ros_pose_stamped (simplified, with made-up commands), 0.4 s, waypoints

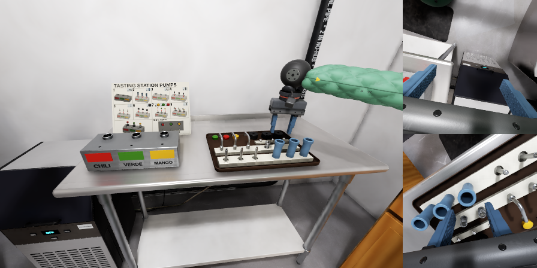R 670 -379 1073, 0 0 -100, 30 95 0, 51. L 485 514 1201, 0 0 -100, 0 100 0, 110. Base. Head -6 27. Camera 149 -9 1344, 88 -9 -46, -10 -99 0
right_pose: {position: {x: 0.6699, y: -0.3791, z: 1.0729}, orientation: {x: -0.151, y: -0.989, z: 0.002, w: 0.001}}
right_gripper: {position: 0.0509}
left_pose: {position: {x: 0.4847, y: 0.5139, z: 1.2011}, orientation: {x: 0.000, y: -1.000, z: 0.000, w: 0.000}}
left_gripper: {position: 0.1100}
base: {forward: 0.0000, left: 0.0000, turn_left: 0.000}
head: {pan: -0.105, tilt: 0.473}

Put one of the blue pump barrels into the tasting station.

right_pose: {position: {x: 0.6691, y: -0.3817, z: 1.0716}, orientation: {x: -0.150, y: -0.989, z: 0.003, w: 0.000}}
left_pose: {position: {x: 0.4847, y: 0.5144, z: 1.2009}, orientation: {x: 0.000, y: -1.000, z: 0.000, w: 0.000}}
base: {forward: -0.0001, left: 0.0002, turn_left: 0.000}
head: {pan: -0.102, tilt: 0.472}
